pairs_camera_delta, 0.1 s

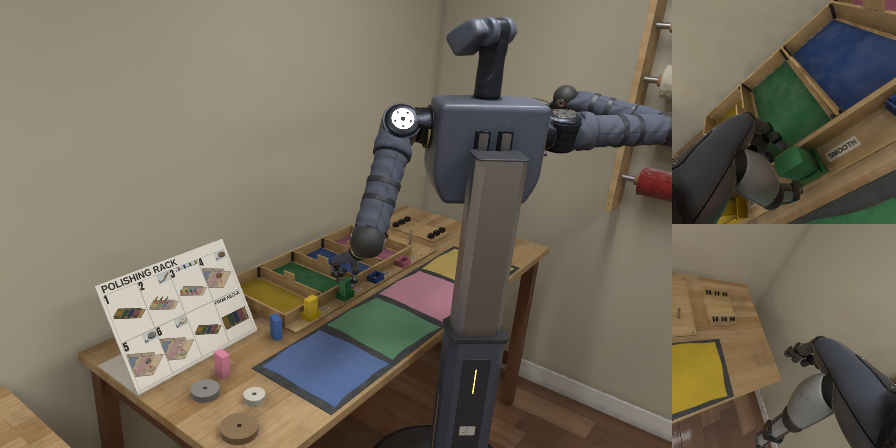R 694 -260 2057, -4 93 38, -6 -38 92, 96, tips 15 -12 123, 21 106 124, 4 106 125, -13 107 122, -28 104 102. L 30 193 2018, -4 93 37, 77 26 -58, 30, tips 15 -16 124, 15 -77 125, 6 -44 74, -10 -41 66, -21 -39 58. Base. Camera 1009, 4 -93 -38

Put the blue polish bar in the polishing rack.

R: position x=+0 y=+0 z=+0 thumb thumb_x=+0 thumb_y=+0 thumb_z=+0 | L: position x=-1 y=-14 z=-5 rotation rx=-0.1 ry=+0.0 rz=-0.1 thumb thumb_x=+0 thumb_y=+0 thumb_z=+0 index index_x=+0 index_y=+0 index_z=+0 middle middle_x=+0 middle_y=+0 middle_z=+0 ring ring_x=+0 ring_y=+0 ring_z=+0 little little_x=+0 little_y=+0 little_z=+1 | base forward=+0 left=+0 turn_left=+0.0
